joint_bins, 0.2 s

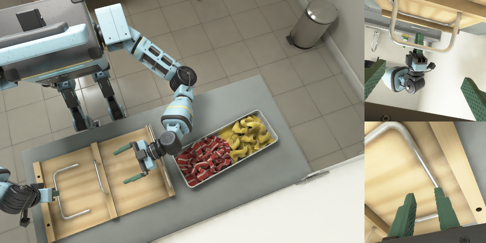R joints 129 32 -106 76 -64 82 -124, 576 -181 83, -12 19 -97, -27 -95 -15, 27. L joints 90 42 -56 85 134 -58 115, 583 110 158, 6 -97 -24, 100 6 0, 108. Torso joints 410. Base. Camera 840 216 1205, -32 15 -94, 34 94 4

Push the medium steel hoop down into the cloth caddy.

130 126 124 137 112 126 117 63 128 128 128 128 128 128 128 250 128 128 128 128
